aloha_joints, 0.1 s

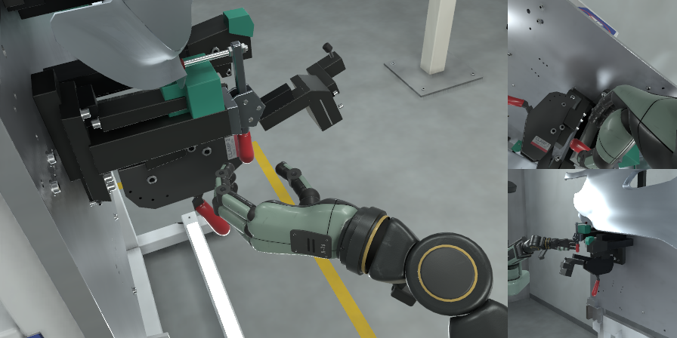R joints 43 113 31 3 60 -40 -143, 559 -345 1293, 69 -72 0, 72 69 0, 47, tips 15 16 124, 21 78 125, 4 78 125, -12 79 121. Torso joints 630. Camera 347 37 1701, 37 -65 -67, -90 -42 -9
[0.758, 1.969, 0.031, 0.003, 1.051, -0.704, -2.502, 0.49, 0.015, 0.016, 0.124, 0.021, 0.078, 0.125, 0.004, 0.078, 0.125, -0.012, 0.079, 0.121, 0.630]

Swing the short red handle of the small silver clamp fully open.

[0.758, 1.965, 0.034, 0.005, 1.054, -0.702, -2.506, 0.45, 0.015, 0.021, 0.124, 0.021, 0.075, 0.125, 0.004, 0.077, 0.125, -0.012, 0.077, 0.121, 0.630]
